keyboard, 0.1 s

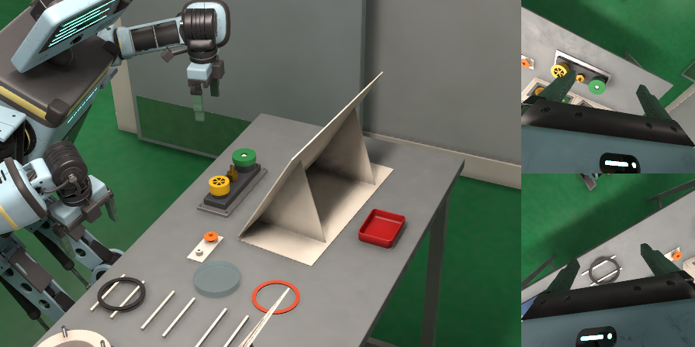R -400 1088 1388, 6 98 21, 66 -20 72, 110. L -172 1012 1781, 0 100 0, 25 0 97, 110. Base. Camera 1205, -3 57 82, 100 4 0

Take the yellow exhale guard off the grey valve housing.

R> d3 r1 w3 k1
